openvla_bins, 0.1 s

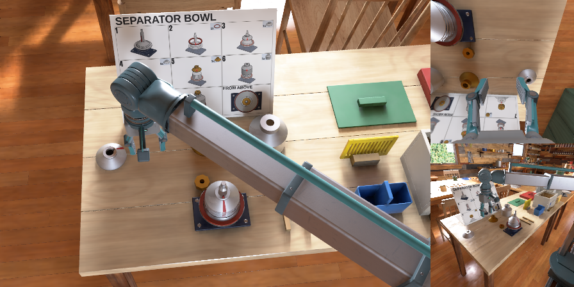R -158 6 1121, -2 51 86, -99 13 -10, 56. Camera 1942, 2 -50 -86

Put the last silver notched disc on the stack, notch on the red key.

112 125 140 128 121 119 148
